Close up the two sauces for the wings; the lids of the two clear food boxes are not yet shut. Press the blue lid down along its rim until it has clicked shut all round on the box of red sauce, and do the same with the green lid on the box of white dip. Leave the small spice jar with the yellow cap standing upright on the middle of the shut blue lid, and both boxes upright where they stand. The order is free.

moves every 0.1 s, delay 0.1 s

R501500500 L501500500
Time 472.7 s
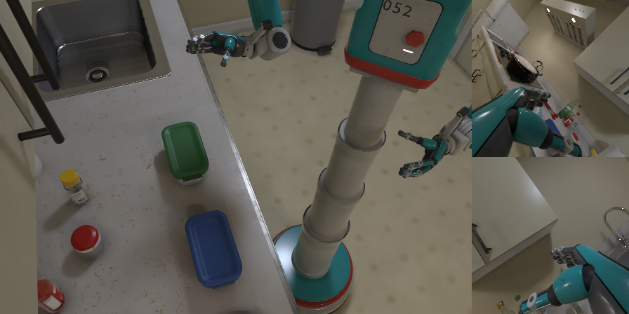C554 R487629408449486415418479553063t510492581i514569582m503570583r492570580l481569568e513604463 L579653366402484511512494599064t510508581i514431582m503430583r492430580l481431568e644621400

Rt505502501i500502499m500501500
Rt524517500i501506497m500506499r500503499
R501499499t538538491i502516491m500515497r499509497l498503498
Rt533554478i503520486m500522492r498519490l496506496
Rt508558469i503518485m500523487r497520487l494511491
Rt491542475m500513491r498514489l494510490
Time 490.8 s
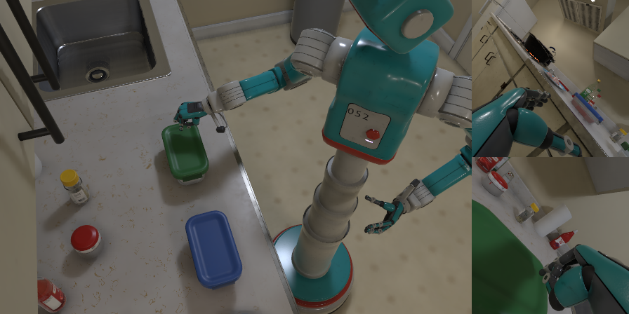C554 R465703424457590497410457494000t514529553i512530582m504529550r494526544l485526539e541686456 L580715366402484511512494599064t510508581i514431582m503430583r492430580l481431568e646682392

R501515502
R502513499i500501500
R502512500i500501500
R499511500i500497499
hold
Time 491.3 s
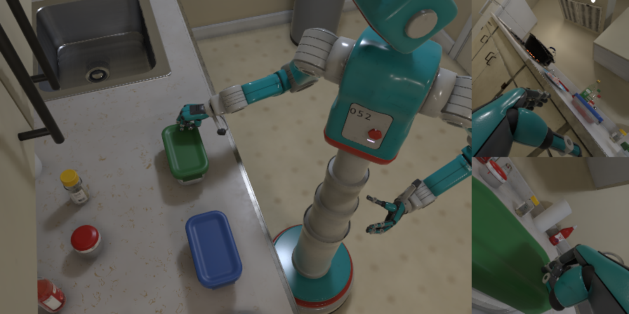C554 R467707425455589497411455495000t514529553i510537584m504529550r494526544l485526539e543687454 L581715366402484511512494599064t510508581i514431582m503430583r492430580l481431568e646682392

hold
Ri501493498
R496504500i501493498
R495492500i501492498e493495507
R493477499498502499500i501492497
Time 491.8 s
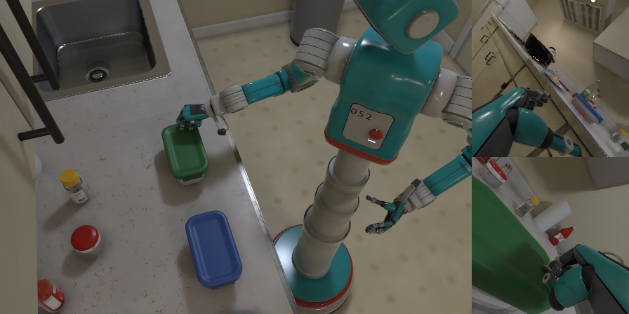C554 R466707425456590497410456495000t514529553i511534583m504529550r494526544l485526539e542687456 L580715366402484511512494599064t510508581i514431582m503430583r492430580l481431568e646683393

R493463496492504499500i500498499
R492456494486506499500i500502501
R491453493484507500500i500502501
R490451493483507500500i500502501e470495494
R489451493483508499500e466493493
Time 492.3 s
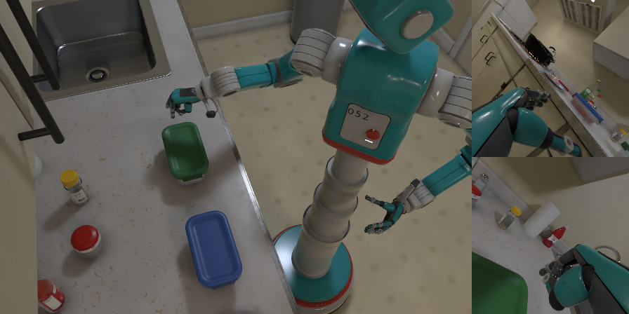C554 R461689423456589485410457510000t514529553i512531582m504529550r494526544l485526539e533685456 L580715366402484511512494599064t510508581i514431582m503430583r492430580l481431568e646682392

R488451493483508499500
R488451492483508499500
R485455489483508500500
R478461484483508500500
R471471479483507500500e466477484
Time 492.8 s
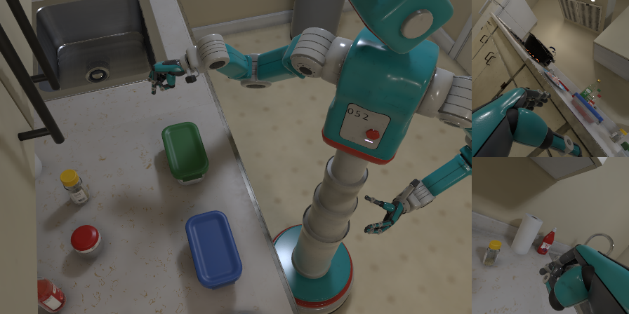C554 R453661417453580462414467538000t514529553i512532582m504529550r494526544l485526539e509677448 L580715366402484511512494599064t510508581i514431582m503430583r492430580l481431568e646682392

R465483476483507500500
R462492473482508499500
R461498471482508499500
R460501471483508500500
R460502471483508500500
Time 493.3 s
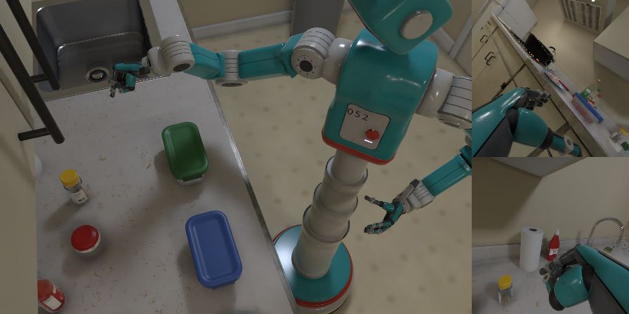C554 R432654403447565446420483558000t514529553i512532582m504529550r494526544l485526539e496667438 L579715366402484511512494599064t510508581i514431582m503430583r492430580l481431568e646682392

R461503472483508500500
R461503472483508500500
R465502473484507500500
R471501475487505501500
R482500482492503501500
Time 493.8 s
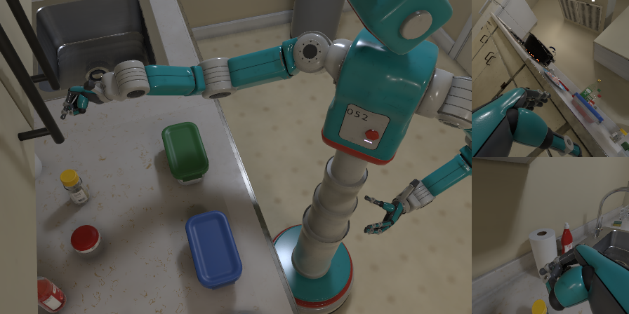C554 R410655389439548437430504571000t514529553i512532582m504529550r494526544l485526539e490656416 L579715365402484511512494599064t510508581i514431582m503430583r492430580l481431568e646682392

R494499490496501501500
hold
hold
hold
hold
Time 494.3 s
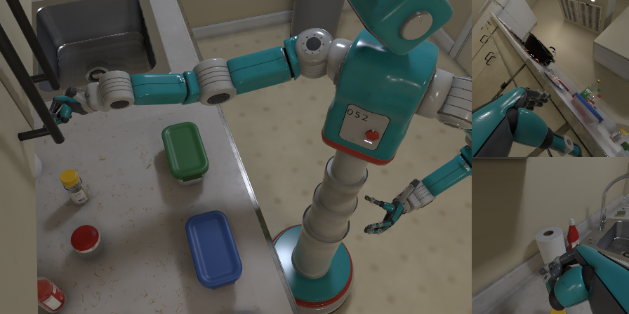C554 R406655386437544436431507572000t514529553i512532582m504529550r494526544l485526539e490652412 L579715366402484511512494599064t510508581i514431582m503430583r492430580l481431568e646682393

hold
R504499500
hold
hold
R503499501
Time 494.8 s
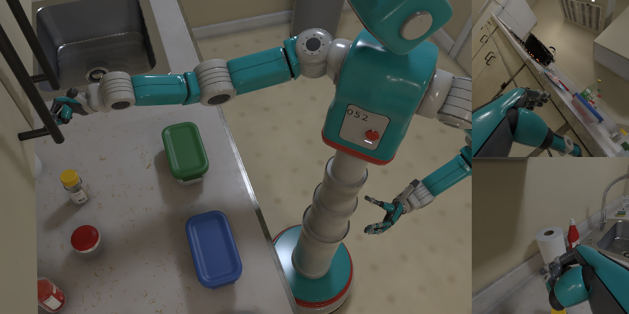C554 R407655385437544436431507572000t514529553i512532582m504529550r494526544l485526539e490653413 L579715366402484511512494599064t510508581i514431582m503430583r492430580l481431568e646682392

hold
hold
R502499501t500500505i499506501m500500502
Rt499494519i499518503m500502514r500499509l500499504
Rt497479527i501527502m499516527r499506525l500500518
